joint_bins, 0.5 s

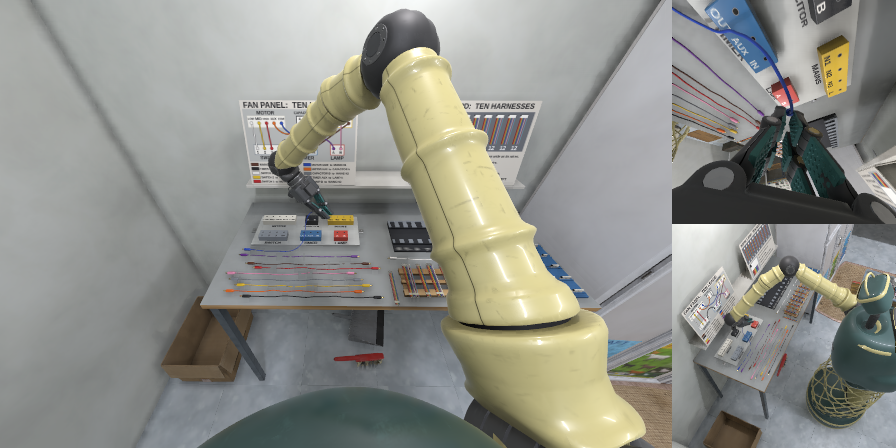R joints 126 5 23 85 -46 -84 11, 772 -194 134, -32 -53 -79, 52 -79 32, 8. Torso joints 580. Base. Head -18 40. Camera 131 -26 638, 73 -24 -64, -31 -95 0

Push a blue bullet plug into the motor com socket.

140 133 133 128 141 194 208 12 127 128 128 128 128 128
